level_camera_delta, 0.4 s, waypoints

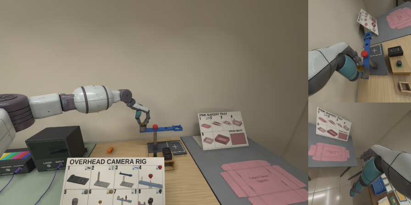R 755 205 98, 0 100 0, 41 0 91, 119, tips 21 -13 152, 30 130 154, 6 130 155. L -81 374 693, 1 100 1, -84 1 -54, 17, tips 22 -38 153, 30 -76 154, 6 -76 154. Base. Head 25 17. Camera 1450, 0 30 95, 100 0 0

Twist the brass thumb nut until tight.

R501500500i500500500m500500500 L499500500500564500485t500491497i499505499m500503499 B500500500
